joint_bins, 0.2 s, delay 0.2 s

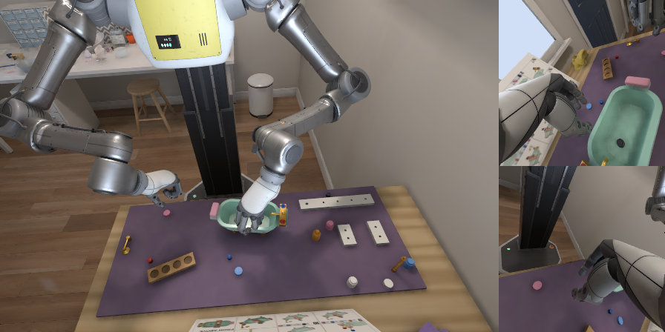R joints 42 41 -59 110 90 -77 -66, 452 -88 152, 0 -1 -100, -67 75 0, 18, tips 14 24 134, 16 70 136, 6 47 80, -11 43 72. L joints 24 47 -50 116 37 -54 17, 554 162 152, 1 -2 -100, -71 70 -2, 38, tips 14 -24 134, 26 -80 136, 7 -77 135, -11 -44 71. Torso joints 894. Base. Camera 947 163 780, -69 1 -72, 6 100 -5

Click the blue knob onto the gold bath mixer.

122 128 130 136 111 139 162 7 127 128 127 128 123 126 128 128 127 128 129 127 144 120 114 108 154 139 93 82 128 130 128 128 128 128 128 129 128 128 128 128 128 128 128 128
